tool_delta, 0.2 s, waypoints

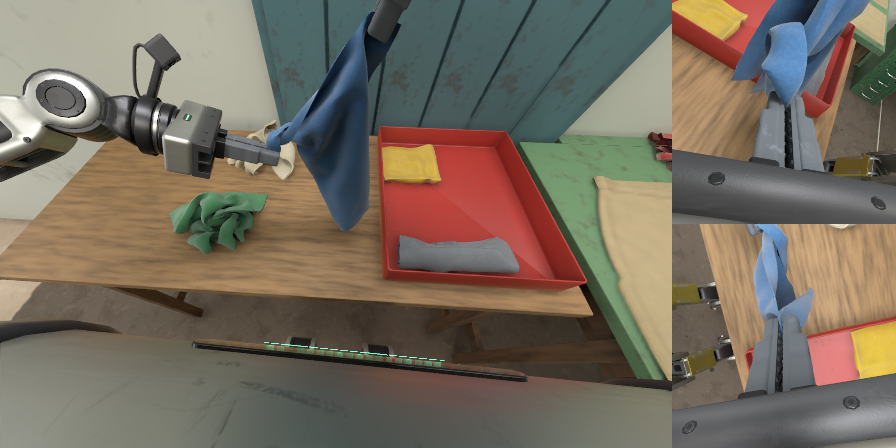R 44 75 269, -38 92 11, 7 -9 99, 2. L -99 233 269, 90 43 13, 22 -17 -96, 3. Base. Head 5 58. Camera 1269, 0 85 53, 100 0 0

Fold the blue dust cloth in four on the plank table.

R529500499500499500501 L490505530497521519497 B500500500
